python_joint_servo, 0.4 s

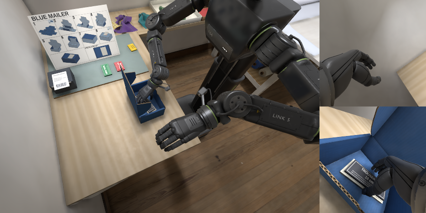R joints 51 23 -90 96 16 -65 75, 483 -2 818, 0 0 -100, 98 22 0, 58, tips 13 4 105, 18 74 105, 3 75 106, -10 75 102, -24 76 91. L joints 109 79 -105 121 37 -47 65, 566 323 1173, 51 0 -86, -86 0 -51, 31, tips 13 -18 104, 18 -62 105, 3 -61 105, -11 -62 102, -23 -63 92. Torso joints 790. Base. Camera 673 421 1597, -28 -40 -87, -90 42 9
right.servo_j([0.895, 0.409, -1.572, 1.676, 0.279, -1.143, 1.312])
right.gripper.move(0.058)
right.move_thumb(0.013, 0.004, 0.105)
right.move_index(0.018, 0.074, 0.105)
right.move_middle(0.003, 0.075, 0.106)
right.move_ring(-0.010, 0.075, 0.102)
right.move_little(-0.024, 0.076, 0.091)
left.servo_j([1.898, 1.382, -1.836, 2.117, 0.654, -0.814, 1.141])
left.gripper.move(0.031)
left.move_thumb(0.013, -0.018, 0.104)
left.move_index(0.018, -0.062, 0.105)
left.move_middle(0.003, -0.061, 0.105)
left.move_ring(-0.011, -0.062, 0.102)
left.move_little(-0.023, -0.063, 0.092)
torso.move(0.790)
base.move(0.000, 0.000, 0.000)

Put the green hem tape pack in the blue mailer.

right.servo_j([1.010, 0.554, -1.553, 2.027, 0.389, -1.374, 1.365])
right.gripper.move(0.062)
right.move_thumb(0.013, 0.002, 0.105)
right.move_index(0.018, 0.076, 0.105)
right.move_middle(0.003, 0.077, 0.106)
right.move_ring(-0.010, 0.077, 0.102)
right.move_little(-0.024, 0.078, 0.090)
left.servo_j([1.899, 1.381, -1.836, 2.118, 0.653, -0.816, 1.142])
left.move_thumb(0.013, -0.017, 0.104)
left.move_index(0.018, -0.061, 0.105)
left.move_middle(0.003, -0.062, 0.105)
